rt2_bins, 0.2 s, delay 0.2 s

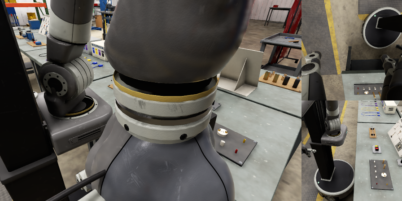R 16 -467 264, 0 0 -100, -1 100 0, 152, tips 0 -93 176, 30 123 158, 0 90 178, -30 123 158. Camera -52 -535 504, 56 66 -50, 77 -64 2

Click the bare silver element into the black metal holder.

0 153 130 129 126 130 151 0 128 128 128 128 128 128 128 128 128 128 128 128
